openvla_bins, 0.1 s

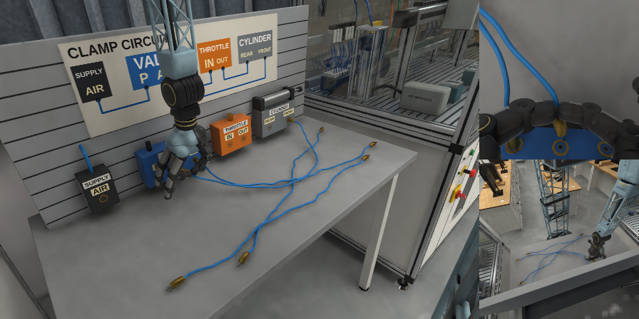R -150 48 895, -3 80 60, -77 37 -53, 0, tips 0 -14 158, 30 94 176, 0 8 161, -30 94 176. Base. Camera 555, -6 -86 -51

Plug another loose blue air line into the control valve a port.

128 128 128 128 128 128 0 128 128 128 128 128 128 128 128 128 128 129 128 128 128 128
